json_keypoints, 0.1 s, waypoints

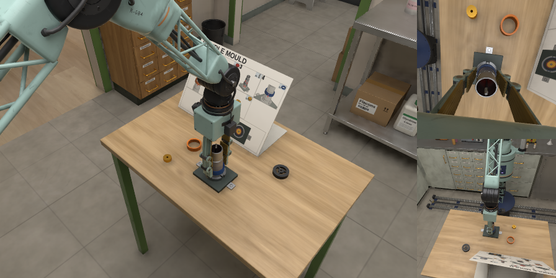R 920 18 63, 0 0 -100, 100 -1 0, 64. Camera 354 -473 897, 53 49 -69, 68 -73 0
{"arm": {"points": [920.8, 18.5, 182.6, 878.4, 18.4, 62.7, 962.2, 18.0, 62.4]}}

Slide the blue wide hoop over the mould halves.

{"arm": {"points": [921.0, 17.9, 182.6, 871.7, 18.0, 62.8, 969.3, 18.3, 62.4]}}
